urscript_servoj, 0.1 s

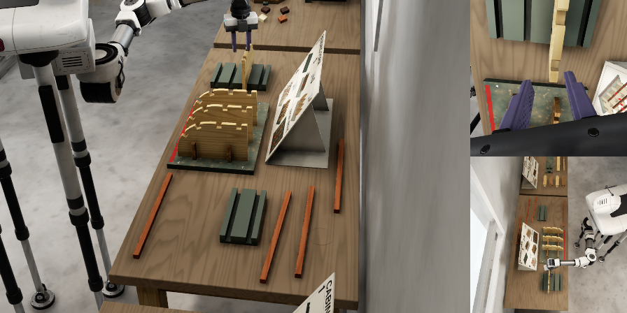R joints -74 103 80 85 77 101 77, 721 274 180, 0 0 -100, 100 -2 0, 38. Torso joints 580. Base. Camera 371 -1663 1125, 13 80 -58, 98 -18 -3
servoj([-1.2839, 1.7979, 1.3942, 1.4850, 1.3523, 1.7650, 1.3505])
rq_move(167)
set_torso([0.580])
set_base([0.000, 0.000, 0.0000])

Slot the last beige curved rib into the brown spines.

servoj([-1.2584, 1.7825, 1.4052, 1.3771, 1.3958, 1.7642, 1.6141])
set_base([0.000, 0.000, -0.0001])
